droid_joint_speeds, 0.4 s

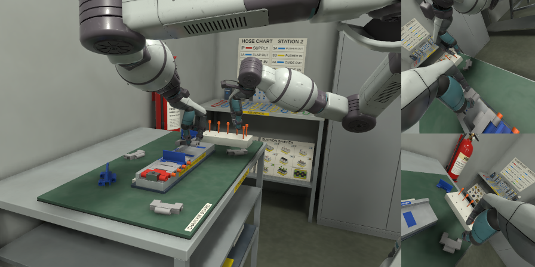R joints 44 32 -42 113 6 -109 72, 652 -207 139, 0 -8 -100, 79 -61 5, 9, tips 22 37 154, 24 79 155, 9 54 92. L joints 92 38 -103 92 111 -43 -49, 654 39 116, 0 0 -100, -1 100 0, 10, tips 21 -35 153, 24 -76 155, 9 -55 81. Torso joints 553. Base. Camera -131 793 424, 68 -69 -25, -71 -71 2

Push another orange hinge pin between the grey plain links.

[0.27, 0.14, -0.17, -0.29, 0.13, -0.02, -0.60, 0.92, 0.000, 0.000, 0.000, 0.000, 0.000, 0.000, 0.000, 0.000, 0.000, -0.05, -0.03, -0.01, -0.05, 0.03, 0.03, -0.08, 1.00, 0.000, 0.003, 0.001, -0.001, -0.001, -0.001, 0.000, 0.000, 0.000, 0.000, 0.000, 0.000, 0.000]
